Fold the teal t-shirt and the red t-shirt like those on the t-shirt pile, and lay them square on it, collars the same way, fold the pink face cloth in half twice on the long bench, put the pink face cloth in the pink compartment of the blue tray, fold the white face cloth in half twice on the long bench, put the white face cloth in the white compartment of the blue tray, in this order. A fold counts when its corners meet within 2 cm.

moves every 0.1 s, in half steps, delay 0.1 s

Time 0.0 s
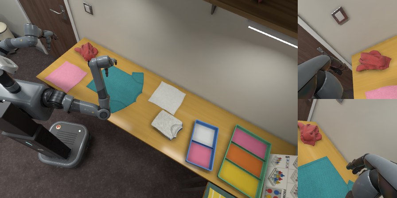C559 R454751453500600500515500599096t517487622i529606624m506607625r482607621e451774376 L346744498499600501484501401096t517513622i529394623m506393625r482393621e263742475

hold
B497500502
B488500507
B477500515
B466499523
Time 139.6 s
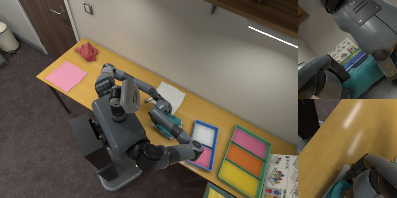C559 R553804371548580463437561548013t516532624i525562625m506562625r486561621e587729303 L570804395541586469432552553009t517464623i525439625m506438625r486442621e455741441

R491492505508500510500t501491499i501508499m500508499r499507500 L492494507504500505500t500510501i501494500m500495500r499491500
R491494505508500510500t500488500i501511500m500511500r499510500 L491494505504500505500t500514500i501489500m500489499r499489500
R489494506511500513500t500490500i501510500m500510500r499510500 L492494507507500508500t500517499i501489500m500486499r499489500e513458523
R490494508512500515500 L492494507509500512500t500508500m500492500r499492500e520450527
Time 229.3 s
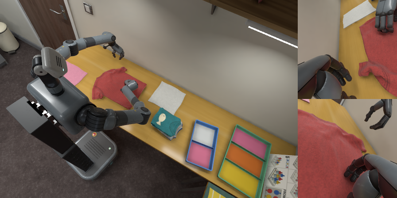C559 R489820458500600500472500596050t517513623i527580624m506580624r484580621e516736355 L460799528490599502401490514033t517478623i526428625m506428624r485427621e389721468

Rt500500501 L515522477498482471500t500506500i501494500m500495500e437520502
L518522474499480468500i500496500m500495500r500495500
L519526472500482470500t500505500i500496500m500496500r500496500
L521528471501484474500i500497500m500496500r500496500
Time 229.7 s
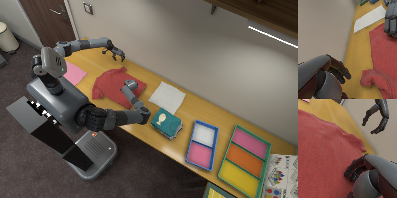C559 R488820458501600500472500596050t517513624i527580624m506580625r484580621e516736355 L464803524510600501400510501044t517483623i526422625m506422624r485422621e376726469

L522528473501488480500t500505500i500496500m500496500r500496500
L523530475501490485500t500509500i501492500m500492500r499492500
L521532477t500514500i501487500m500487500r499488500
L520532478t500512500i501488500m500489500r499489500
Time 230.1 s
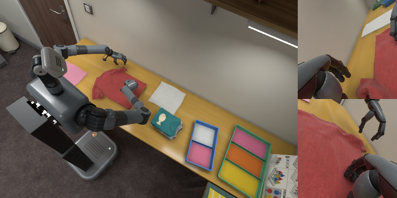C559 R488820458501600500472500596050t517514624i527580624m506580625r484580621e516736355 L470809518525597503404525491056t517489623i527417625m506416625r484416621e371732466

Rt500499500 L519528482
Rm500501500 L516526486
L511522490
Rt499499499 L508518493
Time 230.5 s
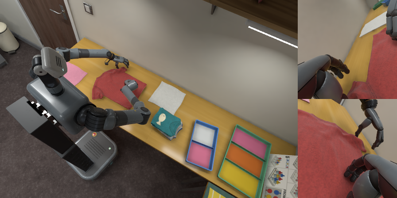C559 R488820458501600500472500596050t517514624i527580624m506580625r484580621e516736355 L474815514526597503404526491079t517501623i528405625m506406625r483405621e374735464

L507512495
L503508497
Rt500499500m500502500 L502506499
hold
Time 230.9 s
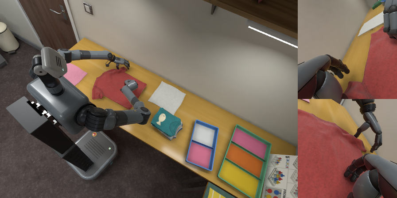C559 R488820458501600500472500596050t516513623i527580624m506580625r484580621e516736355 L475818513526597503404526491080t517502623i528405625m506405625r483405621e376737463

Ri500500501 L499502504500498500500
Rm500501500 L500500511500496500500
L501500519500492500500
Rt501500500 L502500523500490500500
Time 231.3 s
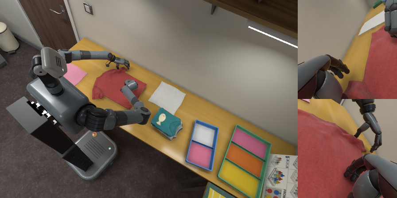C559 R488820458501600500472500596051t516513623i527580625m506581624r484580621e516736355 L475818514525597504404526489080t517502623i528405625m506405624r483405621e377737463

L501500527501488502500
L500502530499488503500
Rt500501501m500500501 L501502527499488503500
L503500525501488502500
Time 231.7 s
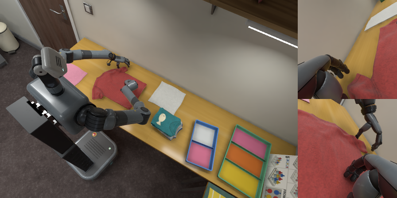C559 R488820458501600500472500596051t517513623i527580625m506581624r484580621e516736355 L475818519524597505405524481080t517502623i528405625m506405624r483405621e380736463

Ri500501499 L502500523501490502500
L500504517501494502500
L502502510500496500500
hold
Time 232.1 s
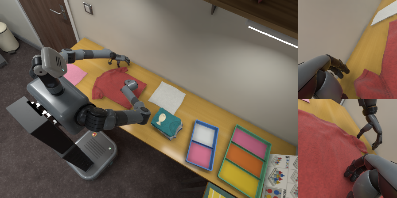C559 R488820458501600500472500596050t517513624i527580624m506580625r484580621e516736355 L475819524522597507406523475080t517502623i528405625m506405624r483405621e383736463

Rt500501499m500500499
hold
Ri500499500
hold
Ri500499501m500499501 L499492503e496488508
L497478503
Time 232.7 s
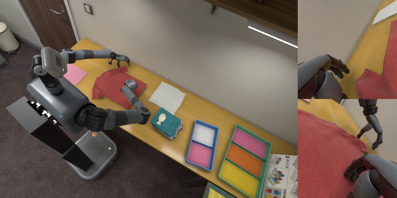C559 R489820458501600500472500596050t517514623i527580624m506581624r484580621e516736355 L475819525522597507406523474080t517502623i528405625m506405624r483405621e384736463

L496464506
L491458505t500498500m500501500
L488456509499502504500i500501500m500501500r500503500
Rt500500501 L482466509497506510500t500488501i500505501m500503500r500506500
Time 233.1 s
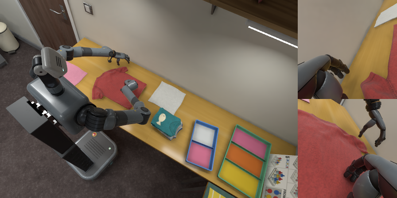C559 R488820458501600500472500596049t517514623i526579625m506580625r484580621e516736355 L474812526522597507406523474079t517501623i528405625m506405624r483405621e379731466

Ri500501500 L477472508494510519500t500497500i500502500r500502500
L474472510493512528500t500495500i499506500m500508500r500505500
L473472512493514532500t500493499i499508499m500512500r501509500
L474476510493516532500t500489500i499510500m500512500r501512500
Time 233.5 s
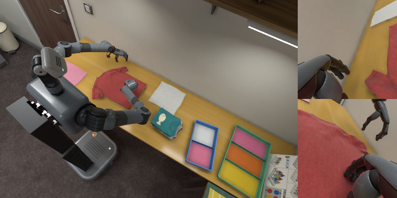C559 R488820458501600500472500596049t517514624i527580625m506580625r484580621e516737355 L469805527509600503403510479069t517495624i528409625m506410625r484410621e379725469

Rt500499499i500501499 L479480508496514529500t500489500i499511500m500512500r501512500
L485486506497512522500t500490500i499512500m500512500r501512500
L491492503498506513500t500491500i499511500m500505500r500505500
Rm500500499 Lt500498500i499506500m500504500r500505500
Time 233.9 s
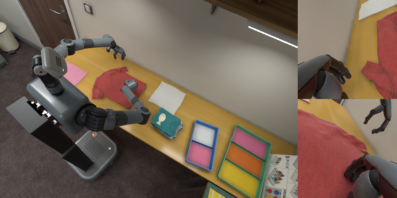C559 R488820458501600500472500596050t517514623i527580624m506580625r484580621e516736355 L463801529489599500401489489041t517482624i526423625m506426625r485425621e386720469

Ri500500501 Lt500498500i500503500
Rm500501500 Lt500498499i500504499
Lt500501500i500501500
R500494500 L501502497t500498500i500501500m500501500
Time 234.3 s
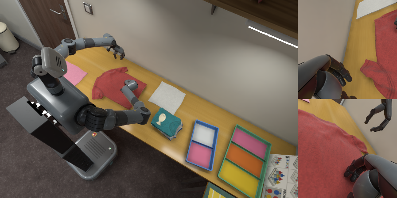C559 R488820458501600500472500596050t517513623i527580625m506580624r484580621e516737355 L463801529487599499401487490030t517477623i526431625m506430625r485430621e387720469

R500484500 L504502494499496498500t500491499i500504499m500503499
R499472503 L509502490501490497500t500499500i500499500m500499500
R496464501t500501500i500499499r500499500 L513502484501484496500m500499500
R509464501500506500500t500503500i500498499m500499500e511478496 L518504479502480493500e476490509
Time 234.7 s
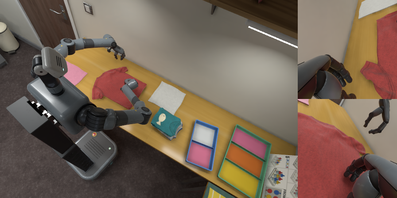C559 R488816458501600500472500596051t517513623i527580625m506581624r484580621e517735355 L464801528488599499402488485026t517474623i525432624m506430624r485430621e385720470

R530470506500514500500t500508500i500496500m500498500r500497500 L521506475502476493500r500499500
R548476514500522500500t500501500i500499500m500499500 L525506476502476493500i500499500
R561482520500528500500t501509500i500495500m500497500r500496500 L524506478502478493500
R568486522500532500500t500500501i500498500 L520504480502480493500
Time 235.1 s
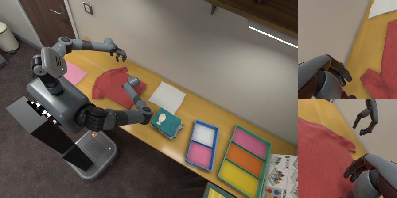C559 R496810460501600500484500599044t517518623i526577625m506579625r485578621e519732354 L469802523493600499405493468030t517477623i526430625m506430624r485429621e381718471

R570492521500534500500t500505500i500497500r500497500 L517502481502480495500m500499500
R570494521500534500500t501513497i499492499m500495499 L515502482502482495500
R570490523500534500500t500501500i500499500m500499500r500498500 L513502484502484495500
R568492524502534499500t500506499i500496500m500497500r500498500 L512506485501484496500
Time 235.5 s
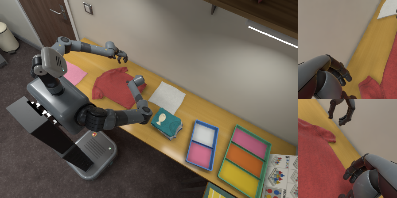C559 R511808465500600499509501600029t518528622i526571624m506575624r485574621e518733355 L473803519497600500411497455031t517477623i526429625m506429624r485429621e379718471

R563494522501534497500t499494502i500502501m500500501r500499500 L512506487501484497500
R556496518500534500500t499497500r500498500 L509508490501484497500
R550496516500534500500t500496501i500501500m500497500 L507508491501482497500
R534500511501528497500t500498500i500499500 L504514492501482497500
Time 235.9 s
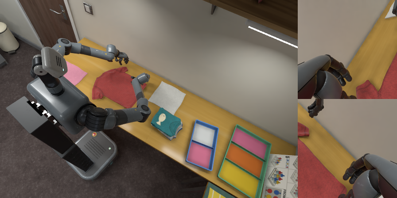C559 R524807469499600500534501594033t517524623i526572625m506574625r485572621e515735359 L475804517499600500417499445031t517477623i526429625m506429624r485429621e378721470

R515506505501520497500e491504512 L501516497502486499500e502514495
R503508501500512500500 L498518501502488499500e508510497
R502508499500508500500 L503514501500490500500e507510495
R500508500500506500500 L502510499
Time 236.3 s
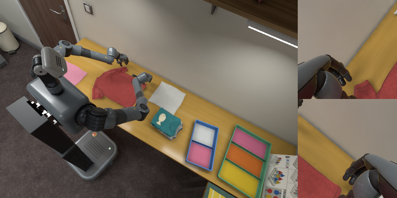C559 R527808470500600500547500588032t517522624i526571625m506571625r485572621e513736361 L476808516500600501423501436031t517477623i526429625m506429624r485429621e378724469

L500504500500498500500
hold
hold
R499500498
R497506499 L500506500
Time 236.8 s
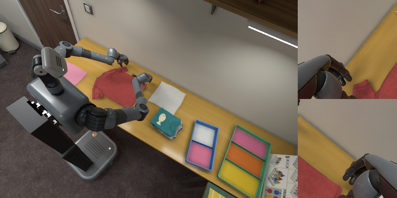C559 R527809470500600500549500587032t517522624i526571625m506571625r485572621e513737362 L476809516500600501424500435031t517477623i526429625m506429624r485429621e379726469

R496514499 L499516498
R494524500 L498526494
R496530499 L498534494
R496530499 L498536494
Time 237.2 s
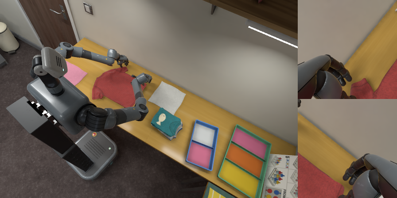C559 R526812470500600500548500587032t517522624i526571625m506571625r485572621e512738362 L476812516500600501424500435031t517477623i526429625m506429624r485429621e380728468

R496528499 L501532496
R498522501 L499526496
R500518500 L497520499
R499514498 L500516500
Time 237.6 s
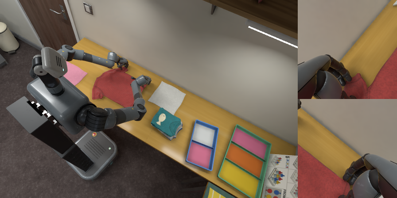C559 R526818470500600500548500587032t517522624i526571625m506571625r485572621e509741363 L475819515500600501424500435031t517477623i526429625m506429624r485429621e381732466

R499514496 L501514502
R499510498 L498512501
R500508500t500502500i500498500m500497500r500497500 L498510501t500498500i500502500m500502500r500502500
R499506498t501508499i500495499r501493500 L496510499t501492499i500505499r501506500
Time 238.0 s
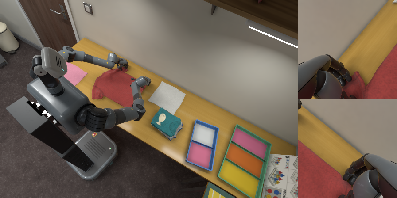C559 R525820470500600500548500587032t517523623i526571625m506571624r485572621e508742364 L475821515500600501424501435031t517477623i526430625m506429624r485429621e383733465

R499506496t502519495i499489497m500495498 L494510496t501482496i499510498m500504499
R499506498t503531489i499483494m500492497r500495500 L494508496t503470490i499516495m500508498r500504500
R499504498t503531487i499482494m500490497r500497500 L495508498t504469486i499518494m500510497r500503500
R497502497i499487495m500492498r500497500 L495506498t503477489i499515495m500509498r500504500
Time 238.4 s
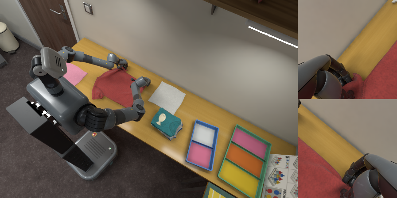C559 R525821469500600500548500587006t518540619i525560622m506565623r486565621e508742363 L475821514500600501424501435007t518461620i525439623m506434623r486435621e382734465

R496500495t503518492i499486496m500494499r500496500 L493504494m500507498r500504500
R496500495t503518491i499484495m500493499r500496500 L492504495t503479490i499516494m500507498r500504500
R498500494t503519491i499483494r500496500 L492504495t503478489i499517493m500508498r500504500
R500502494t503520489i499482493m500492497r500496500 L493504494t504477489i498519493m500509498
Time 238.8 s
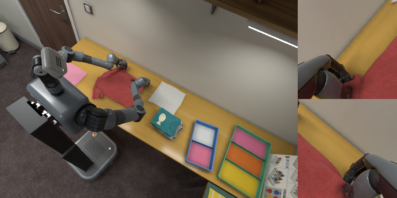C559 R524821468500600500548500587000t518545619i525559623m506561623r486560621e508743362 L474821514500600501424501435001t518457619i525440623m506438622r486439621e380734465

R498502494t504521489i498481493m500491497 L493504494t504477488r500502500
R496502495t504522489r500497500 L492504495i498520493m500509497r500502500
R496502495t504523488i498480492m500491497 L492506495t504475487i498521492m500510497r500503500
R496504495t504524487m500490496r500498500 L492506496
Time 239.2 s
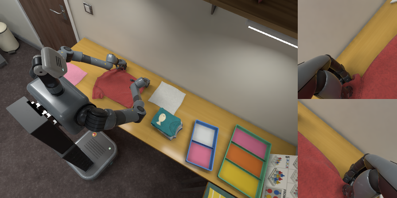C559 R524821467500600500548500587000t517544619i525558624m506559623r487556621e509743361 L473821513500600501424501435001t518457620i525440624m506440623r486442621e378734465

R498504494t504525487i498479491r500498500 L492506496t504474486i498521491m500510496
R499504496 Lt504473486i498522491m500510496r500502499
Rm500490496
Rt505526486i498479490r500499500
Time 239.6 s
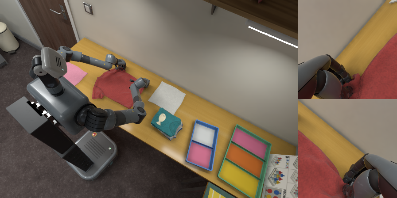C559 R523821466500600500548500587000t517545620i524558624m506559624r487554621e509743359 L472821512500600501424501435000t518457620i525440624m506441624r487445621e377734465

Rm500489495r500499500 L497508499t504472485i498523490m500511495r500502500
Ri498478490
Rr500499500
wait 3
R500502500 L497502497
R500500500501500497500 L497494497500498500500
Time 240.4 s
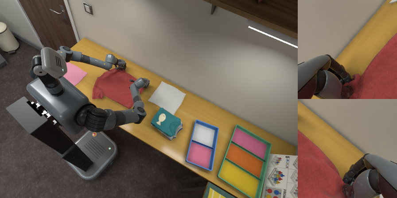C559 R523821466500600500548500587000t517545620i524558625m506559624r487552621e509743359 L472821512500600501424501435000t518457621i525440625m506441624r487447621e377734465

R500492500503500497500 L498484494501496497500
R497486499504500499500 L496474495503494497500e481490505
R497482499506500498500 L493470492505494496500
R497482497506500498500m500489495 L491470488505494496500
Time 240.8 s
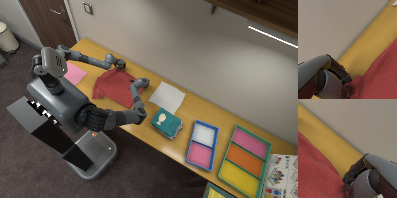C559 R523819466502600502548497587000t516545620i524557624m506558624r487552621e510743358 L471817511502600503426503432000t518457621i525440625m506441624r487447621e374733466

R498484494507500495500 L491474486504494494500
R499488492507500495500 L493474486506492493500
R497490491509500495500e508502480 L491474482506490493500
R495490491509500495500 L487474477508490493500
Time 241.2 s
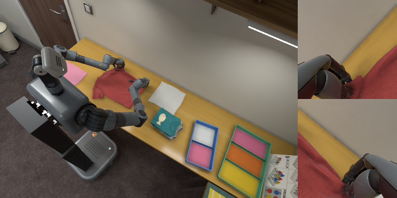C559 R523816465505600507548491587000t516545620i524557624m506558624r487552621e511744354 L470811508506600507430509429000t517457621i525440625m506441624r487447621e368733466

R496490489511500494500 L483478472508488493500
R494492489511500494500 L482482468508486493500
R491494486512500493500 L481486465512486491500
R491494486514500493500 L479490461514484491500e470520483
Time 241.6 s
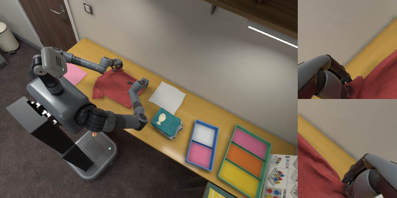C559 R522813463509598515548482586000t516545620i524557624m506558624r487552621e512745349 L466806503511598515438518423000t517457621i525440625m506441624r487447621e361735464

R491496486514500493500 L476494458514482491500e474520482
R492498484514500493500 L475496456512482491500
R493500486514500493500 L479502459512484491500
R491502488512500493500 L482506462512484493500i498523490
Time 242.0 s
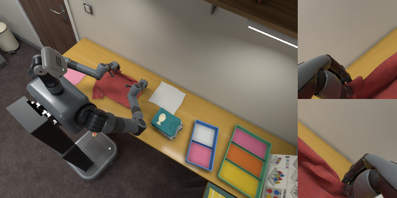C559 R520812460515596525547471583000t516545620i524557624m506558624r487552621e510750342 L461804494515595526450530419000t517457621i525440625m506441624r487447621e355740459

R492504490511500494500 L484512463511486494500
R492504490511500494500 L485514465511488494500
R494504489511500494500 L483514466511488496500t505472485m500512496
R494504489511500494500 L481516466511488496500
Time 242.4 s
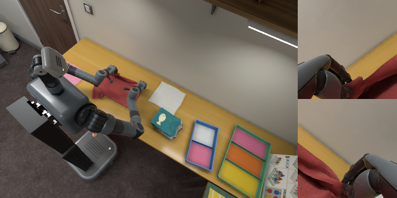C559 R519813459519592533545462581000t516545620i524557624m506558624r487552621e507754337 L458806487516592535460539417000t516456621i525441625m506441624r487447621e353746454

R495506487511500494500r500499500 L482518468511488496500i498524490m500512495r500501500e502520482
R495506487512500493500 L484522468511490496500t506471484m500512494
R494508489512500493500 L485526469513490495500i498524489m500513494r500501500
R494508489511498494500 L485530469511490496500i498524489r500501500
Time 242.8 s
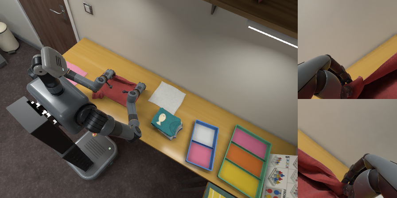C559 R518814456524588541543453577000t516545620i524557624m506558624r487551621e503757333 L454810480516588545469547418000t516457621i525441625m506441625r487448621e353751450

R493506492509498497500 L485524476509490497500r500501500
R496504495508500497500 L489516483508494497500t506470484
hold
L497502499r500501500
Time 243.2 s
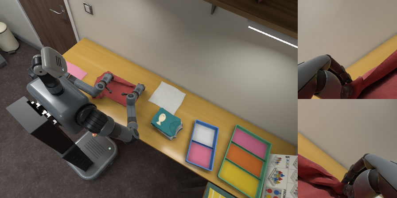C559 R517815455526585546541447574000t516545620i524557624m506558624r487551621e500760330 L451814476516584551475554419000t516456621i525441625m506441625r487449621e354756445

Li498525489
L500500500t506470483m500514493
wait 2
Rt504518492i499484494m500491497r500502500 Lt505478489i498519491m500510495r500498500
Rt502502500i500494498m500497499r500505500 L503500501t502495498i499508496m500504497r499494500
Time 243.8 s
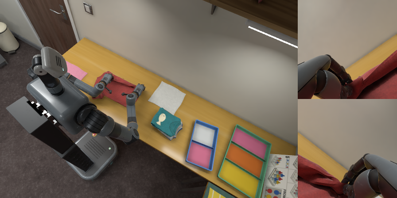C559 R517815455526585546541447574000t516545620i524557624m506558624r487551621e500760330 L451815476515584551475553419000t516456621i524442626m506441625r487449621e354756445

Rt501491503i500501500m500501500r499507500 Lt501507502i500500499m500500499r499492500
Rt501489503i500502500r499506500 L500500500t501509502i500499499
Rt501489503i500503500 Lt501508502r500496500
Rt500493501i500504500m500502500r500503500 Lt501507501i500498500m500498500r500497500
